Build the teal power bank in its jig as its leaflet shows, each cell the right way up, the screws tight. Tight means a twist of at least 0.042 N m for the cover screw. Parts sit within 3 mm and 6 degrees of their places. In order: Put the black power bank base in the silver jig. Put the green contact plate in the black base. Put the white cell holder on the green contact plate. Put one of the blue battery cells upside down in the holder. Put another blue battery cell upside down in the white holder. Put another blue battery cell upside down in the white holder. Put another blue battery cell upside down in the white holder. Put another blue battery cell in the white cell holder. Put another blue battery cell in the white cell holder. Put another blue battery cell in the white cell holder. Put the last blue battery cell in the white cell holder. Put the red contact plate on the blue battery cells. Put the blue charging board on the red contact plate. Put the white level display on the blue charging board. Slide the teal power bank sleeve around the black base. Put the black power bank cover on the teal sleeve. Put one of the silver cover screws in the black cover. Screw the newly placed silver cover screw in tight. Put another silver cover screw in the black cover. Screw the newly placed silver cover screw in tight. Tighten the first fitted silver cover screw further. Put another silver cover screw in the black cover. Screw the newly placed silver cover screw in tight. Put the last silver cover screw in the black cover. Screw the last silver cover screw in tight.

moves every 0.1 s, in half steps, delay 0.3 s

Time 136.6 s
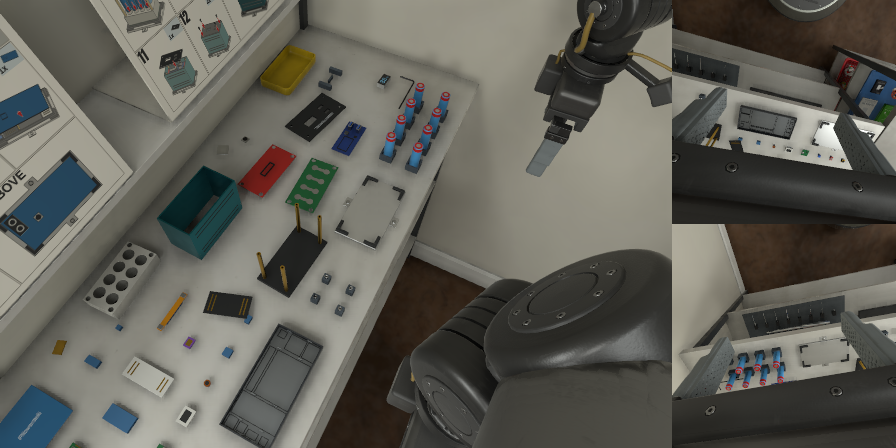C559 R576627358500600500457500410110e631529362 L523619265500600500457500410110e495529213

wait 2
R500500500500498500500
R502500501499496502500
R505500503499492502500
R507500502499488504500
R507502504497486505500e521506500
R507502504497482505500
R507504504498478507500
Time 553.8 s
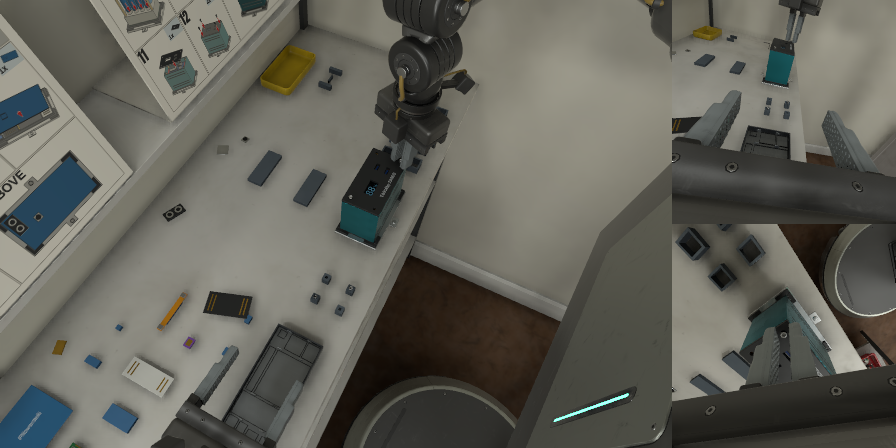C559 R532658374500600500568500426013e575578413 L481652287546514588589500454084e448602174

R500500500500438500500
R500500500500436500500
R502500499500436500500
R502500501500436500500
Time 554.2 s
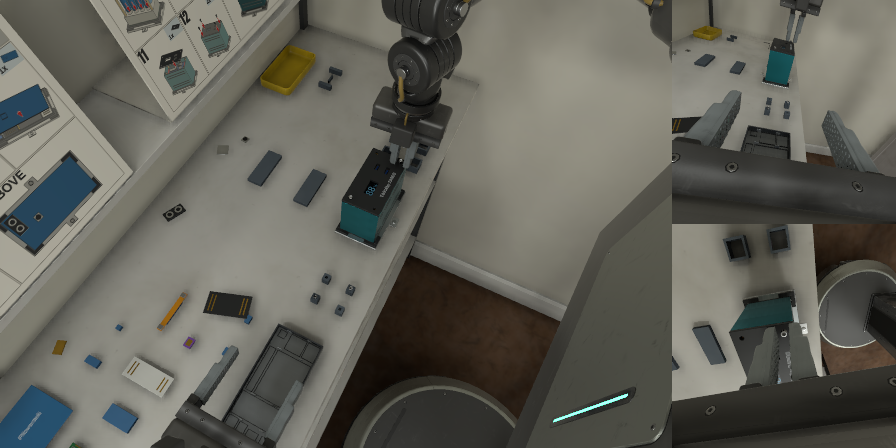C559 R531658374500600500593500464013e575578413 L481652287546514588589500454084e448602174

R500500500500436500500
R500500500500436500500
R500500500500436500500
R500500500500436500500
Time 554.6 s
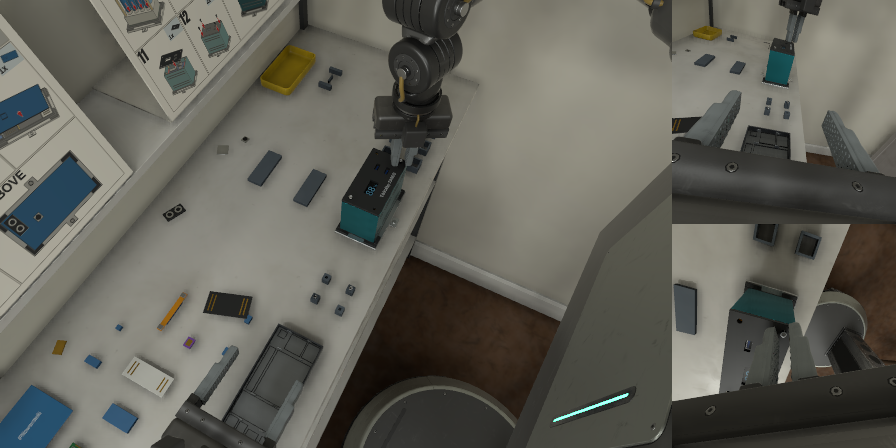C559 R532658374500600500600500510013e575578413 L481652287546514588589500454084e448602174

R500498500500436500500
R500498500500436500500
R500500500500436500500
R499500498500436500500
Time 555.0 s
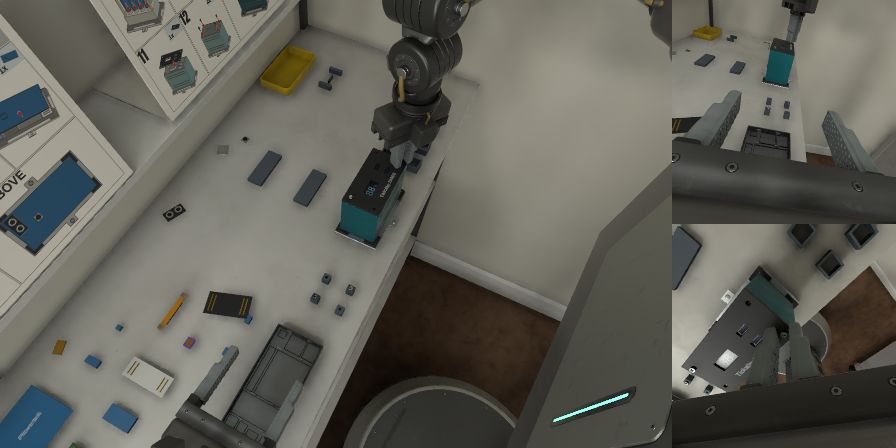C559 R531658374500600500584500554013e575578413 L481652287546514588589500454084e448602174

R499500498500436500500
R500500500500450500500
hold
R501500502500494500500
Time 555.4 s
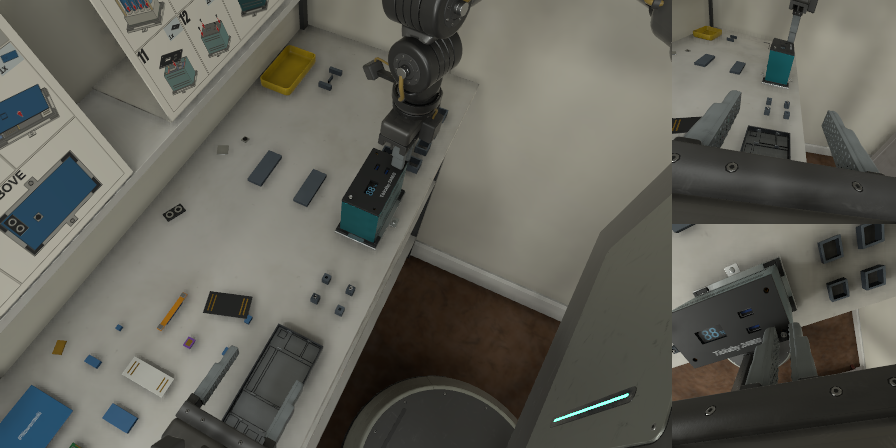C559 R531658374500600500551500586013e575578413 L481652287546514588589500454084e448602174

hold
hold
hold
hold
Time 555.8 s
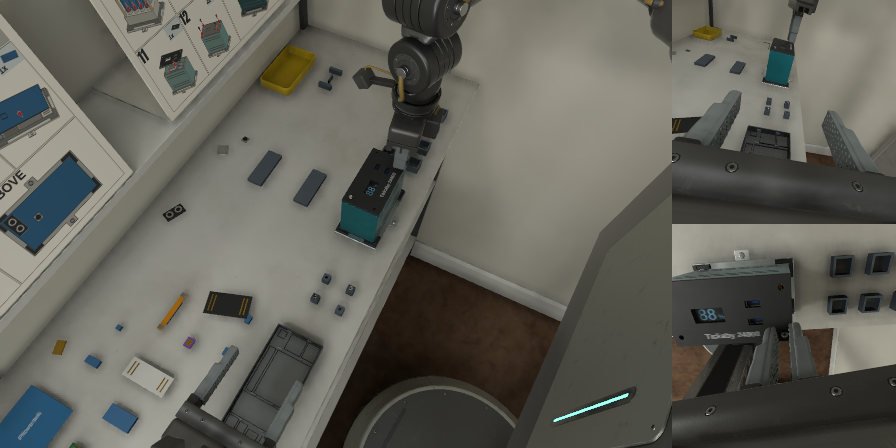C559 R531658374500600500530500595013e575578413 L481652287546514588589500454084e448602174

hold
R502500499500500500497
R502500499500500500497
R500500500500500500505
hold
hold
R500500500500500500497
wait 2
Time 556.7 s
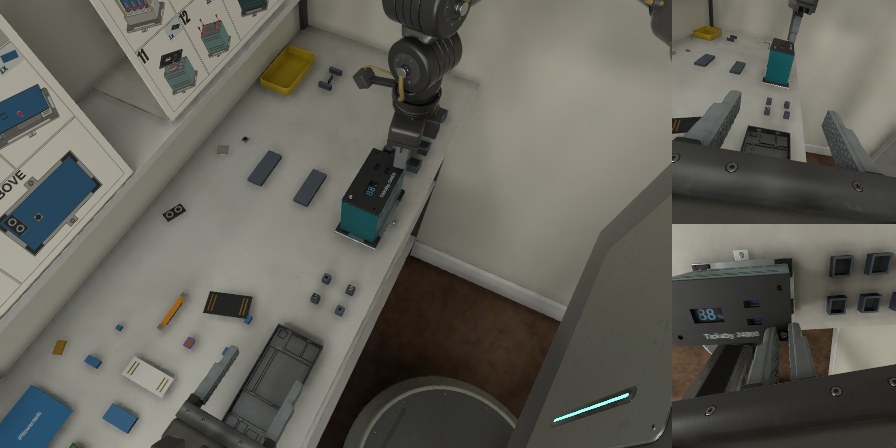C559 R531658374500600500530500595008e575578413 L481652287546514588589500454084e448602174

hold
hold
R502500499500500500505
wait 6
R500500500
hold
hold
hold
hold
hold
R500500500500518500500
R500500500500550500500
R500500500500574500500
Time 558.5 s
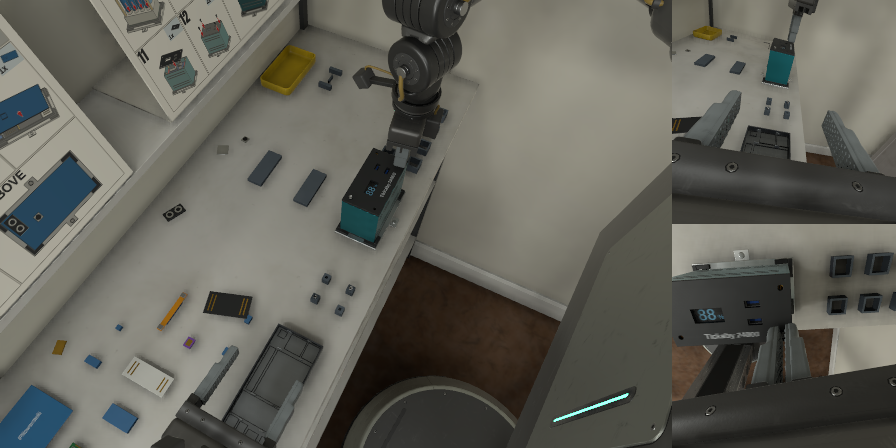C559 R531658374500600500530500595005e575578413 L481652287546514588589500454084e448602174

R500500500500582500500
R502500499500582500500
R502500499500582500500
R502500499500582500500
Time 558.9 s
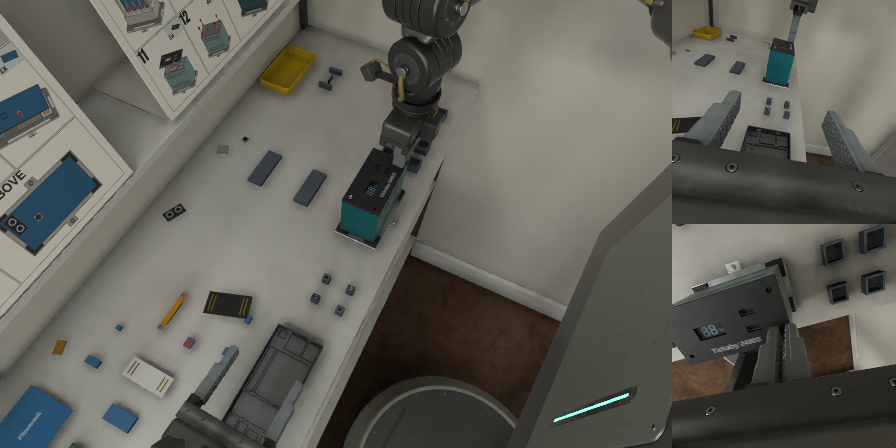C559 R531658374500600500558500582005e575578413 L481652287546514588589500454084e448602174

R500500500500582500500
R500500500500580500500
R499500498500582500500
R499500498500582500500
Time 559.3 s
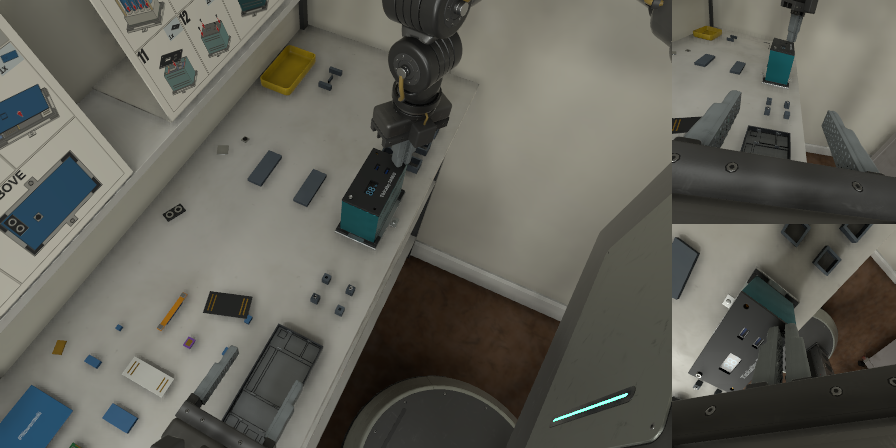C559 R531658375500600500594500534005e575578413 L481652287546514588589500454084e448602174

R499500498500584500500
R500500500500584500500
R500500500500582500500
R500500500499582502500
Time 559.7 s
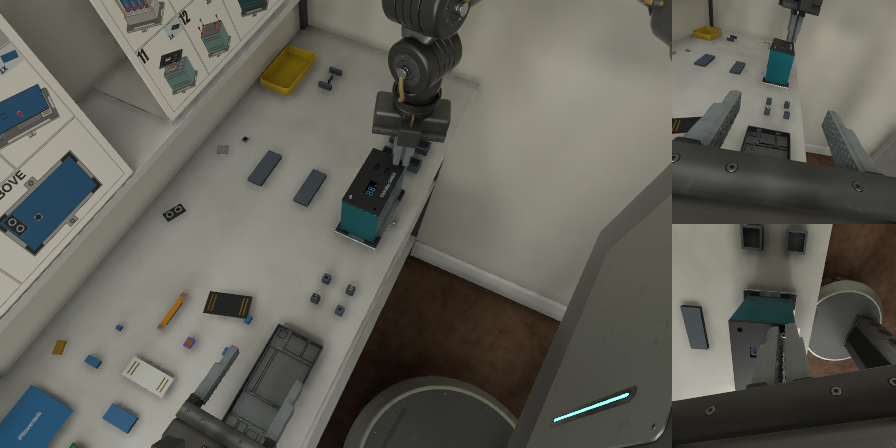C559 R532658375500600501597500477005e575578413 L481652287546514588589500454084e448602174

R500500500499582502500
R500500500500582500500
R500500500500584500500
R500500500500582500500
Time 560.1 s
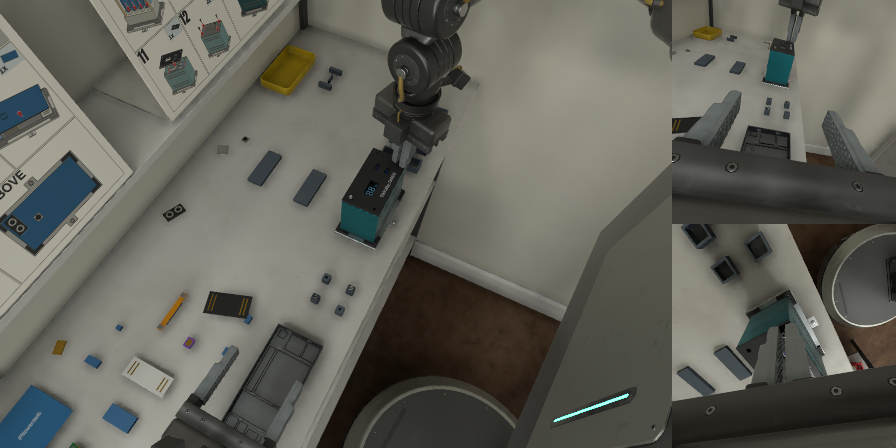C559 R532658374500600500567500425005e575578413 L481652287546514588589500454084e448602174

R500500500500582500500
R500500500500582500500
R500500500500564500500
R500500500500532500500
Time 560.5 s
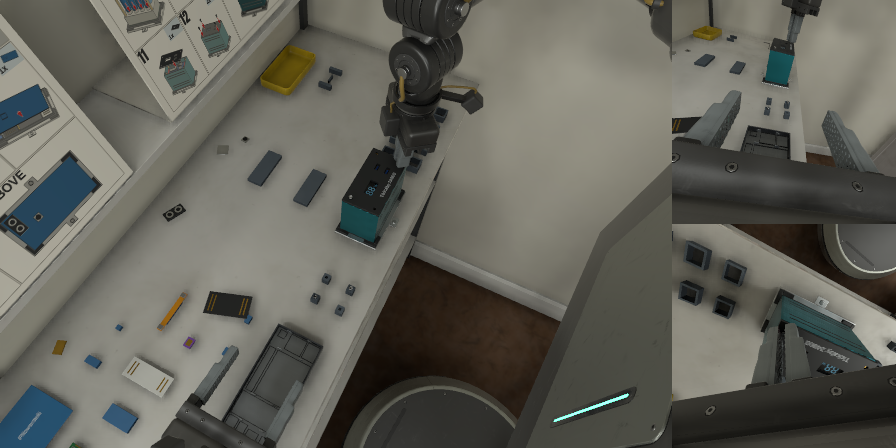C559 R532658374500600500513500401005e575578413 L481652287546514588589500454084e448602174

hold
hold
R500500500500500500515
R500500500500500500507
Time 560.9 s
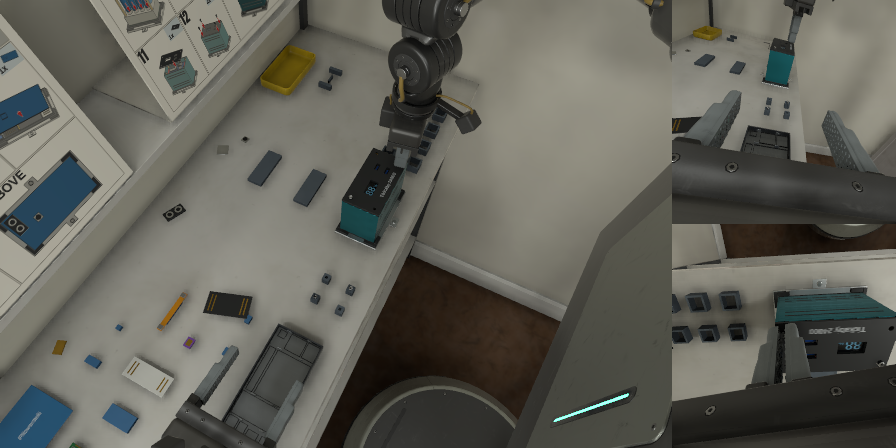C559 R532658374500600500470500405005e575578413 L481652287546514588589500454084e448602174

hold
hold
hold
hold
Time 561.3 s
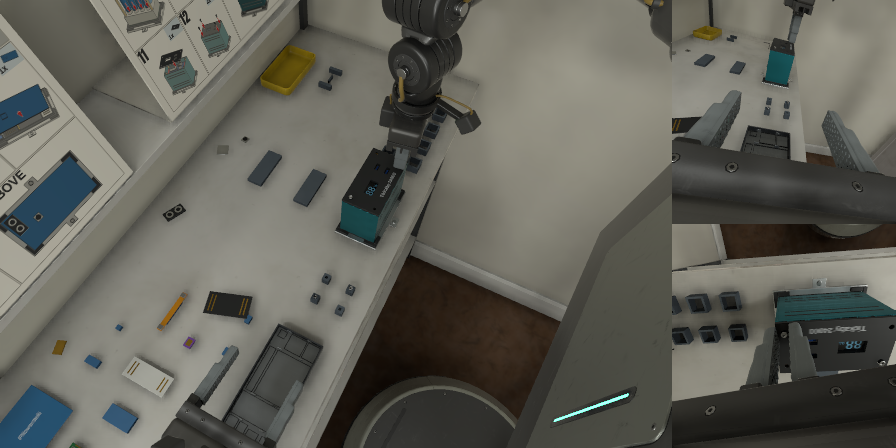C559 R532658374500600500469500405013e575578413 L481652287546514588589500454084e448602174

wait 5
R500500500500486500500
R500500500500462500500
R500500500500444500500
R500500500500436500500
R500500500500436500500
R500500500500436500500
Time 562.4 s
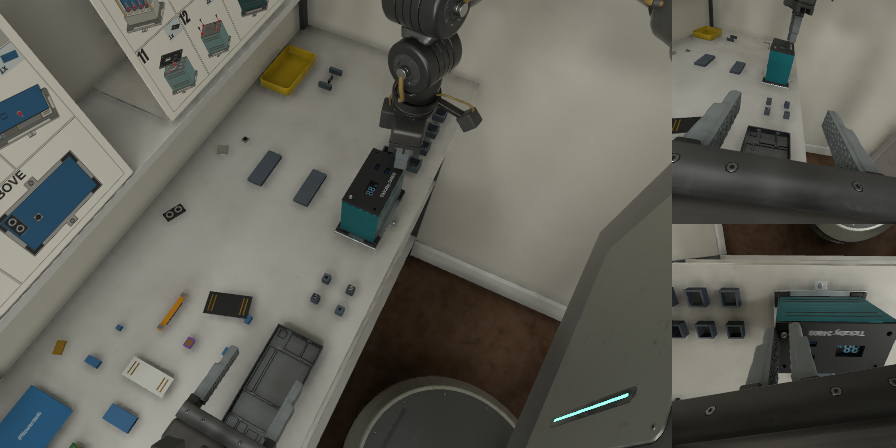C559 R531659374500600500481500402012e575578413 L481652287546514588589500454084e448602174

R500500500500436500500
R502500499500436500500
R502500499500436500500
R500500500500436500500
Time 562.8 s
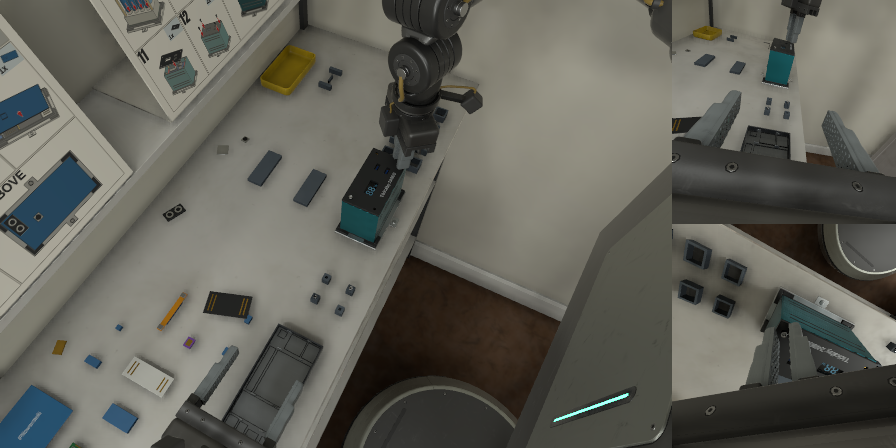C559 R531659374500600500527500404012e575578413 L481652287546514588589500454084e448602174

R500498500502436499500
R500498500502436499500
R500500500500436500500
R498500501500436500500
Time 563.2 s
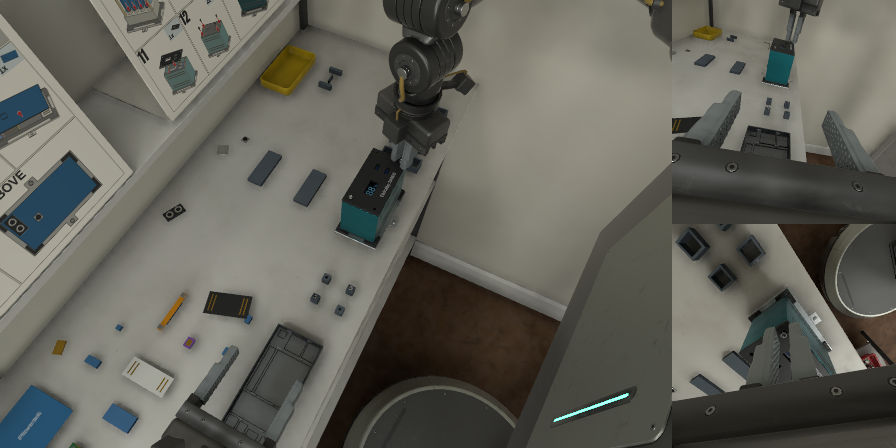C559 R532659374500600500568500426012e575578413 L481652287546514588589500454084e448602174

R500500500500436500500
R500500500500436500500
R500500500500438500500
R500500500500436500500
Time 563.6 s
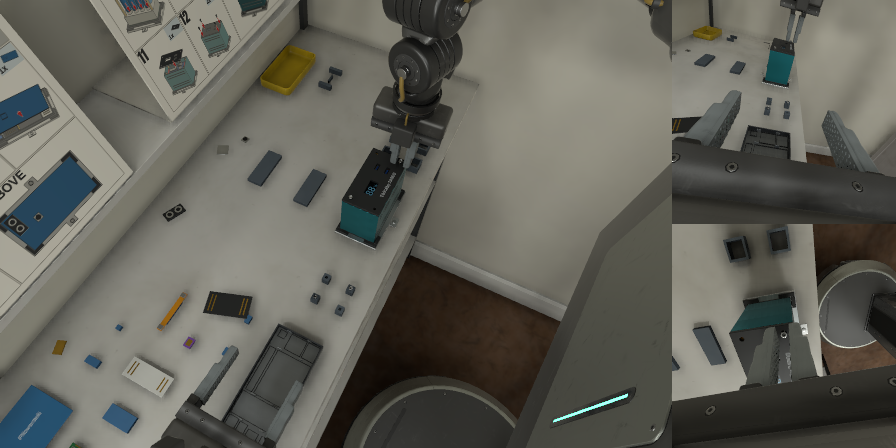C559 R531658374500600501593500464012e575578413 L481652287546514588589500454084e448602174

R500500500500436500500
R500500500500436500500
R500500500500438500500
R500500500500436500500
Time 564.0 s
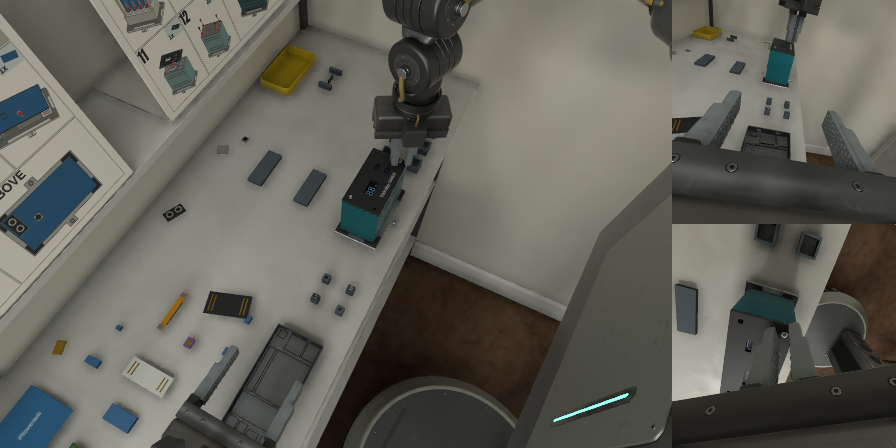C559 R531658374500600501600500510012e575578413 L481652287546514588589500454084e448602174

R502500499500436500500
R502500499500436500500
R500500500500438500500
R500500500500436500500
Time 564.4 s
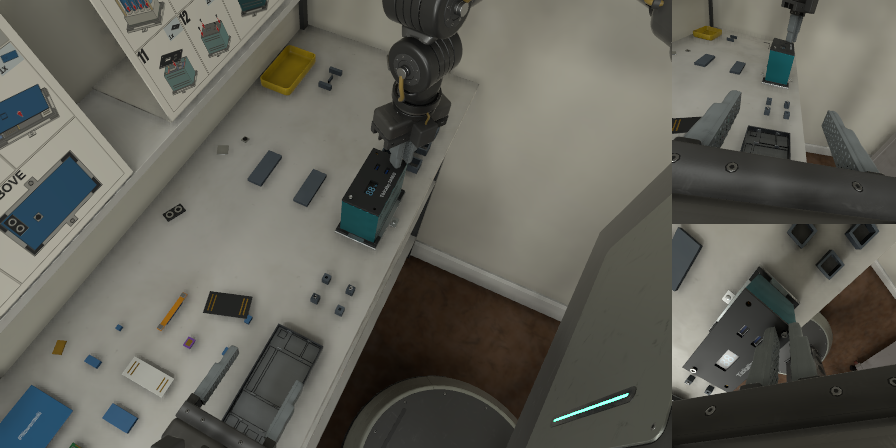C559 R531659375500600500585500553012e575578413 L481652287546514588589500454084e448602174

R500500500500436500500
R500500500500450500500
R500498500500474500500
hold
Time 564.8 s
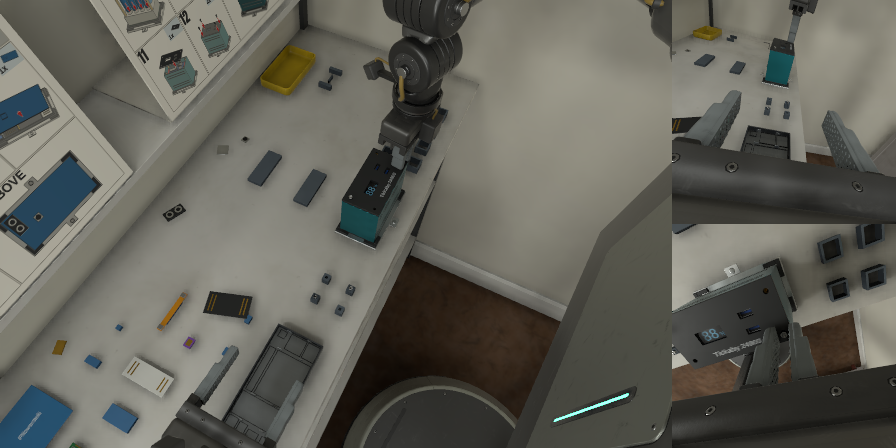C559 R531659374500600500552500586012e575578413 L481652287546514588589500454084e448602174

hold
hold
hold
hold
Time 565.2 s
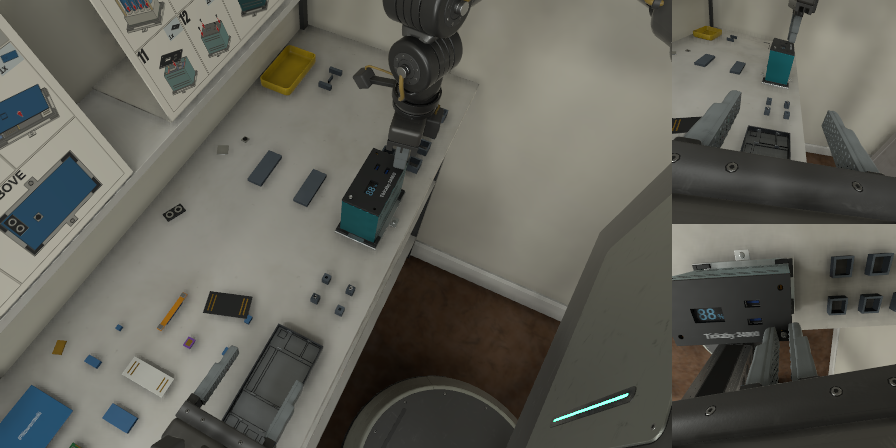C559 R531658374500600500530500595012e575578413 L481652287546514588589500454084e448602174

hold
R500500500500500500497
R500500500500500500497
R500500500500500500505
R502500499500500500505
R502500499500500500505
R500500500500500500505
hold
